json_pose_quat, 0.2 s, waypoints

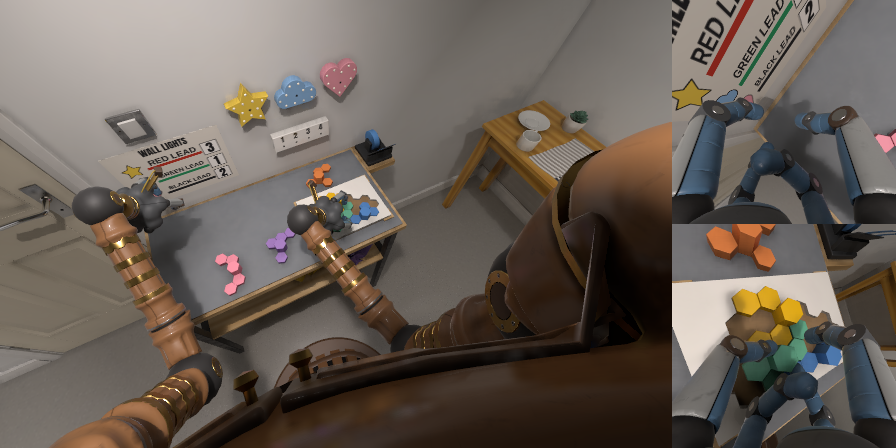R 589 -223 55, 37 -50 -78, -81 -59 0, 32, tips 0 -27 180, 52 0 179, 0 25 179, 26 0 113. L 727 303 192, 54 -4 -84, -8 -100 0, 50, tips 0 35 179, 52 0 179, 0 -35 179, 26 0 113. Base. Camera 97 -23 915, 46 -18 -87, -36 -93 0
{"right": {"position": [0.589, -0.223, 0.055], "rotation": [0.149, 0.841, -0.427, 0.297], "gripper": 0.032, "thumb": [0.000, -0.027, 0.180], "index": [0.052, 0.000, 0.179], "middle": [0.000, 0.025, 0.179], "ring": [0.026, 0.000, 0.113]}, "left": {"position": [0.727, 0.303, 0.192], "rotation": [0.012, 0.959, -0.036, 0.282], "gripper": 0.050, "thumb": [0.000, 0.035, 0.179], "index": [0.052, 0.000, 0.179], "middle": [0.000, -0.035, 0.179], "ring": [0.026, 0.000, 0.113]}, "base": [0.000, 0.000, 0.000]}

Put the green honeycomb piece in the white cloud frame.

{"right": {"position": [0.589, -0.224, 0.054], "rotation": [0.148, 0.841, -0.427, 0.297], "gripper": 0.018, "thumb": [0.000, -0.021, 0.177], "index": [0.053, 0.000, 0.179], "middle": [0.000, 0.025, 0.178], "ring": [0.026, 0.000, 0.114]}, "left": {"position": [0.727, 0.303, 0.193], "gripper": 0.051}}
